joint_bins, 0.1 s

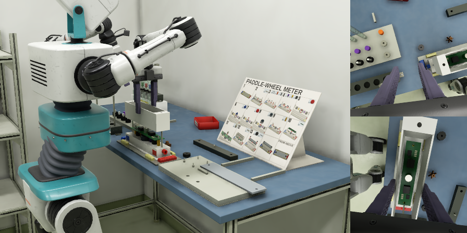R joints 114 6 -100 100 -68 79 2, 353 43 171, 0 0 -100, 100 -3 0, 58. L joints 103 72 -72 134 99 -97 53, 373 263 249, 33 -6 -94, -18 -98 0, 44. Torso joints 385. Base. Camera -457 -1385 550, 54 81 -24, 83 -55 -1

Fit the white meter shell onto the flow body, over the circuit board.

126 128 126 129 126 126 129 98 128 128 128 128 128 128 128 87 128 128 128 128
